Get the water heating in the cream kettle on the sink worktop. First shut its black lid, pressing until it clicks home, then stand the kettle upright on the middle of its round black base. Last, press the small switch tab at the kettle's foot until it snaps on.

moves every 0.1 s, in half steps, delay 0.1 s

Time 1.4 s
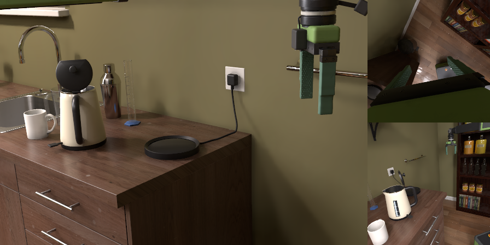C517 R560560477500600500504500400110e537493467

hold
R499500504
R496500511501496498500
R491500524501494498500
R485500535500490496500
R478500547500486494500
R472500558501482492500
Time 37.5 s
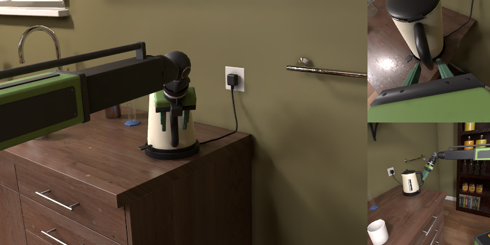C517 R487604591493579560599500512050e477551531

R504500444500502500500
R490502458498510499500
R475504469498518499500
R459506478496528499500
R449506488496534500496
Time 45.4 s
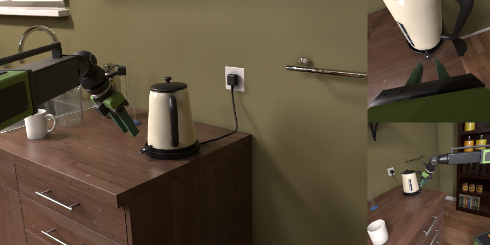C517 R454608597540585535566500425045e422551551

R478456462521492478520
R479452465521490478500
R482450463521490478524
R485448465521490478500
R487446465521490478518
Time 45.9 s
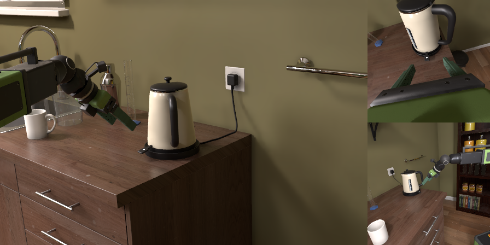C517 R450599590550571550570500429091e412551534

R490450471520492480500
R494454476517492483506
R498464482513494488500
R500474487510496491500
R501484492
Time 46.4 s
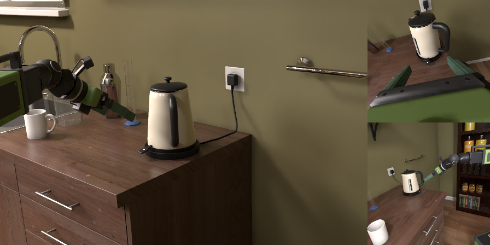C517 R449590584554558561574500433110e407551520

hold
hold
R500498500
hold
hold
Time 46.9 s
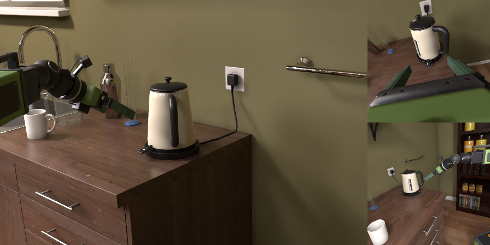C517 R449588584555556562575500434110e406551518

hold
hold
hold
hold
hold
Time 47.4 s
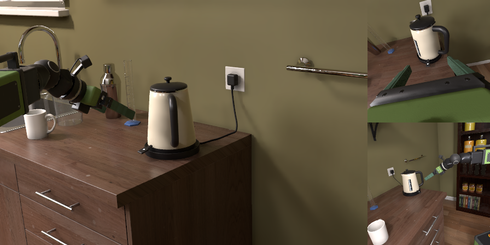C517 R449588584555556562575500434110e406551518

done
